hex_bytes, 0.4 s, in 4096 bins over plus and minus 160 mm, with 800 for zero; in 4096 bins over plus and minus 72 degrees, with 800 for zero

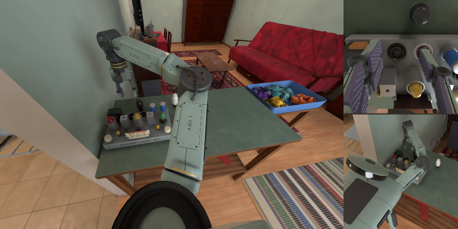R -232 359 507, 0 100 1, 98 0 18, 52. Base. Camera 529, 0 71 70, 100 0 0

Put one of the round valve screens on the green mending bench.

49752982C80080080090F800800800
